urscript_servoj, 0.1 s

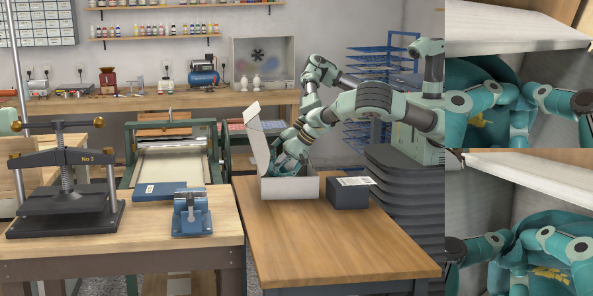R joints 120 20 -122 113 -130 68 108, 566 -66 76, 58 6 -81, -75 44 -50, 8, tips 0 -13 145, 10 4 144, -10 6 144. L joints 117 21 -120 110 -128 61 120, 580 41 76, 56 -18 -81, 69 64 34, 5, tips 0 12 145, 8 -4 143, -9 -5 144. Torso joints 261. Base. Camera 872 1628 622, -6 -96 -27, -100 7 -3
servoj([2.0993, 0.3546, -2.1374, 1.9796, -2.2637, 1.1892, 1.8795]) # right
rq_move(242) # right
set_thumb([0.000, -0.013, 0.145]) # right
set_index([0.010, 0.004, 0.144]) # right
set_middle([-0.010, 0.006, 0.144]) # right
servoj([2.0454, 0.3737, -2.0912, 1.9161, -2.2305, 1.0704, 2.0959]) # left
rq_move(246) # left
set_thumb([0.000, 0.012, 0.145]) # left
set_index([0.008, -0.004, 0.143]) # left
set_middle([-0.009, -0.005, 0.144]) # left
set_torso([0.261])
set_base([0.000, 0.000, 0.0000])

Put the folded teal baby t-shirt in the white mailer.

servoj([2.0834, 0.3487, -2.1507, 1.9710, -2.3244, 1.1882, 1.9063]) # right
rq_move(255) # right
set_thumb([0.000, -0.004, 0.141]) # right
set_index([0.000, 0.000, 0.138]) # right
set_middle([0.001, -0.001, 0.138]) # right
servoj([2.0255, 0.3674, -2.0958, 1.9017, -2.2852, 1.0669, 2.1249]) # left
rq_move(255) # left
set_thumb([0.000, 0.004, 0.141]) # left
set_index([0.000, 0.000, 0.138]) # left
set_middle([0.001, 0.000, 0.138]) # left
set_base([0.000, 0.000, -0.0001])
